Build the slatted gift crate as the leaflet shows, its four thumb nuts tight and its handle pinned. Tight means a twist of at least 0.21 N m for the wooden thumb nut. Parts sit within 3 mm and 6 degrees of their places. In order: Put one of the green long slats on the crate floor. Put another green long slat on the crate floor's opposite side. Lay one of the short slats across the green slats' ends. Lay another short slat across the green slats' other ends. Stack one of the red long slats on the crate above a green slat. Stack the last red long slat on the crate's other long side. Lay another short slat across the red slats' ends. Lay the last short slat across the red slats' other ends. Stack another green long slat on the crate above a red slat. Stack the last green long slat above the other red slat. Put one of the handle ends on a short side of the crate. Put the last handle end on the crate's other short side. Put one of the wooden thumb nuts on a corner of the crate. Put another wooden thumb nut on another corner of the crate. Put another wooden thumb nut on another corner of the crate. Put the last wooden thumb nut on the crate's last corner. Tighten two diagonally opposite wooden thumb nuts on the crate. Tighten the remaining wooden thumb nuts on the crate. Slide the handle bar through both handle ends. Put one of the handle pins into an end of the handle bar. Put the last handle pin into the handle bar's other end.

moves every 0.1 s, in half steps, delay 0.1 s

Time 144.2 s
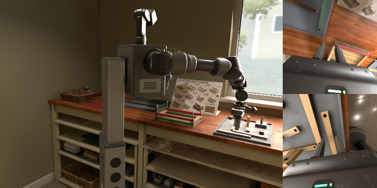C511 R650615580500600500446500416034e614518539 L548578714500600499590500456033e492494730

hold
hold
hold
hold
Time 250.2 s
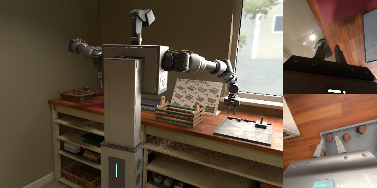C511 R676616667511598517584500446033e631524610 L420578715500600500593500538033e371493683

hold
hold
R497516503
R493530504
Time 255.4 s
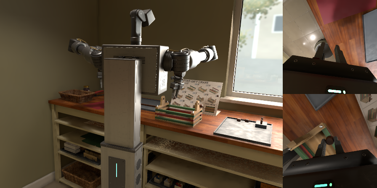C511 R564590688487598516578499563027e611501634 L420577715500600500593500538033e371493683

R480518501501494501500
R499518499
R504512498
hold
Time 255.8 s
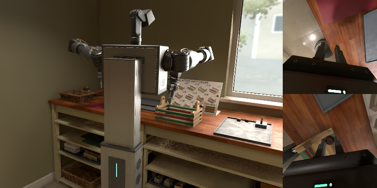C511 R557593689486598515573500568027e607503637 L420578715500600500593500538033e371493683

R501502499
hold
hold
R500500500
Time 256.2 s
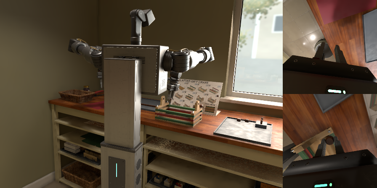C511 R558593688486598516573500568027e608503637 L420578715500600500593500538033e371493683

hold
hold
hold
R492502509
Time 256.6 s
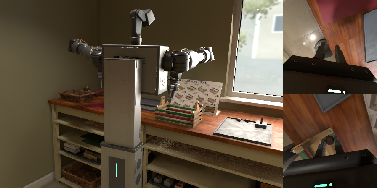C511 R558593688486598516573500568027e608503637 L420578715500600500593500538033e371493683

R485502519
R479504525
R481506523
R488508513
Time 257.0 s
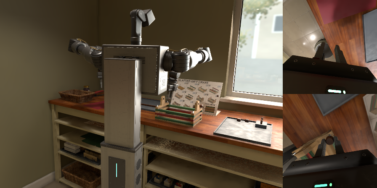C511 R555594691486598515573500568027e605504639 L420577715500600500593500538033e371493683

R495510506
hold
R503504500
hold
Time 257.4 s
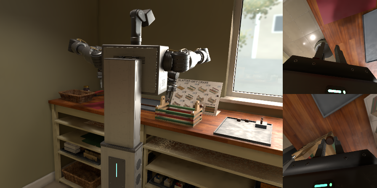C511 R554596693486598515573500568027e603505641 L420578715500600500593500538033e371493683

hold
hold
R500510500
R501518499
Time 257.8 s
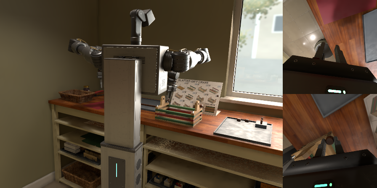C511 R554596693486598516573500568027e603505641 L420578715500600500593500538033e371493683

R501516499
R500508500
hold
hold
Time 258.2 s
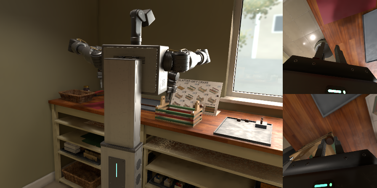C511 R554598693486598515573500568027e603507641 L420578715500600500593500538033e371493683

R501502499
R501506499500500500515
R501508499500500500510
hold
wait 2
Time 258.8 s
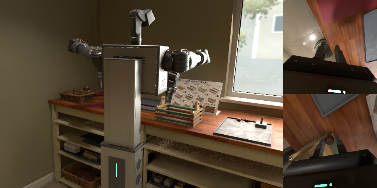C511 R554599693486598515573500568037e603508641 L420578715500600500593500538033e371493683

hold
R499498499
hold
hold
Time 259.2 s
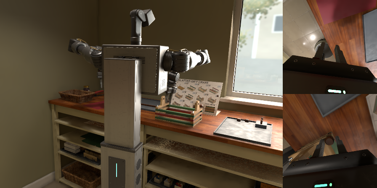C511 R554599693486598516573500568037e603508641 L420578715500600500593500538033e371493683

hold
R500478500
R501456499
R501432499
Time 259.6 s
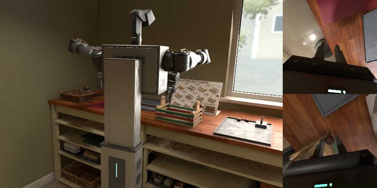C511 R554597693486598515573500568037e603507641 L420578715500600500593500538033e371493683

R508426497500504500503
R538440492500514500500
R573466487500524500500e543472463
R601498477499534499500
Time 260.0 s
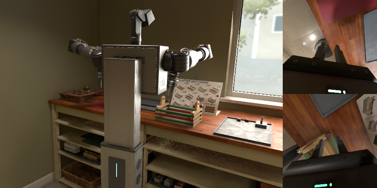C511 R558585692487598517577500564040e605499638 L420578715500600500593500538033e371493683

R617512473500538500500
R622520464499540501500
R625518461500540500500
R619520461500540500500
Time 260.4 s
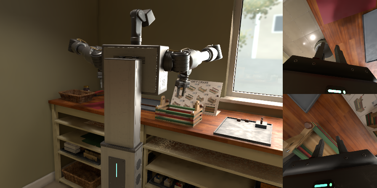C511 R578586688490598519589500545040e618499627 L420578715500600500593500538033e371493683

R614522464500540500500
R614526467500542500500
R616526467499542499500e539514444
R621530468499542499500e537512444
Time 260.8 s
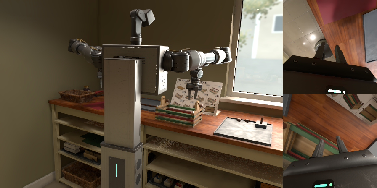C511 R600590681495598521598500520040e629503615 L420578715500600500593500538033e371493683

R624530468500540500500
R624532465500540500500
R619530467501540499500
R617528467501540499500
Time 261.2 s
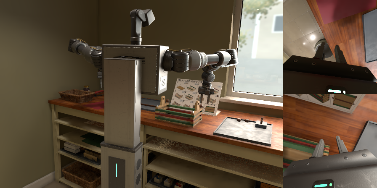C511 R627597673502598520599501489040e635506604 L420578715500600500593500538033e371493683

R618526468501540499500
R618526468499540499500
R619526470499542499500
R617528470500540500500
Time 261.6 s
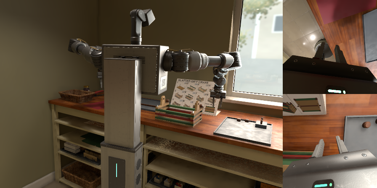C511 R647602668507598520594500466040e638511598 L420578715500600500593500538033e371493683

R615532466501540499500
R618536463501540499500
R618538463499540499500
R607534469499536499500
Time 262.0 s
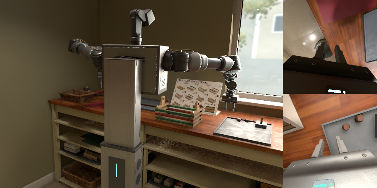C511 R672609661512598517579500439040e638516598 L420577715500600500593500538033e371493683

R586532476500530497500
R551528487501518499500
R520526497
R501516501
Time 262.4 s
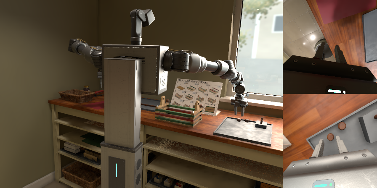C511 R687614656515598514568500426040e634524606 L420578715500600500593500538033e371493683

hold
hold
hold
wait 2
R499500501
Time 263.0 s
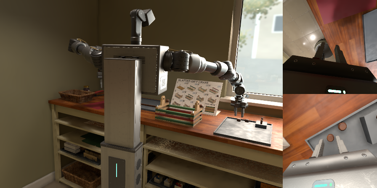C511 R687617656515598514568500426040e633526607 L420578715500600500593500538033e371493683

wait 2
R500510500
R500522500
R500532500
R500534500
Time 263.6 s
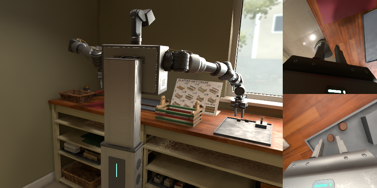C511 R687618657515598514568500426040e632528608 L420578715500600500593500538033e371493683

R499532499e490522507
R499526499
R499514499
hold
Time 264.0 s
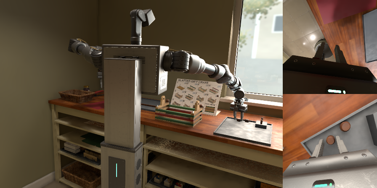C511 R686624657515598514568500426040e629533610 L420578715500600500593500538033e371493683

hold
R500500500500500500460
hold
hold
hold
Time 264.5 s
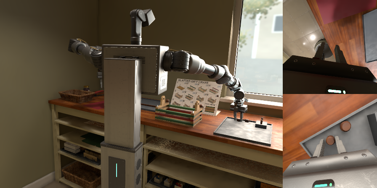C511 R686625656515598514568500426027e629533611 L420578715500600500593500538033e371493683

hold
hold
R500478503
R499454504
R483424503500494500500
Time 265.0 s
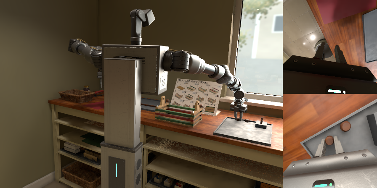C511 R686623657515598514568500427026e629533610 L420578715500600500593500538033e371493683

R459408500500486500500
R435402499500478500500
R418414497499470501500
R401432494499464501500
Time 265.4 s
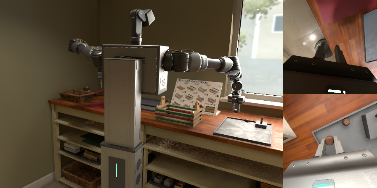C511 R678606657515598516575500434026e638518599 L420577715500600500593500538033e371493683

R389446495499460501500
R381458498499460501500
R377466502499458501500e505470477
R374474499499458501500
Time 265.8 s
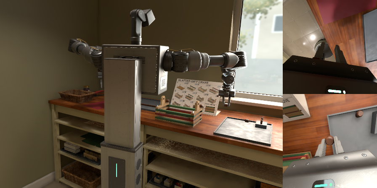C511 R657596657510598519589499455026e642509587 L420578715500600500593500538033e371493683

R374480496499456501500
R375484492500458503500
R374486494500456503500
R377488491499456501500
